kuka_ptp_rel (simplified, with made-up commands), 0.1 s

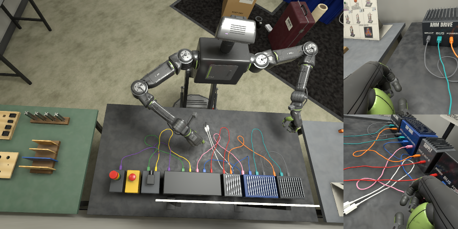R joints 81 55 -93 108 99 -42 7, 437 -110 93, -26 26 -93, 70 71 1, 5, tips 18 33 106, 18 62 108, 6 43 74, -10 41 66, -21 39 60. L joints 74 110 -90 127 54 -41 82, 366 452 116, 24 -30 -92, -78 -63 0, 5, tips 18 -32 107, 18 -61 108, 7 -44 74, -10 -40 66, -22 -39 60. Torso joints 407. Base. Camera 790 -334 1258, -40 5 -92, -1 100 6

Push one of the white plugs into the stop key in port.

R: PTP_REL {A1 -0.44, A2 -3.62, A3 0.49, A4 -3.18, A5 4.88, A6 -4.57, A7 -10.06}
R: GRIP(4.5)
L: GRIP(5.3)
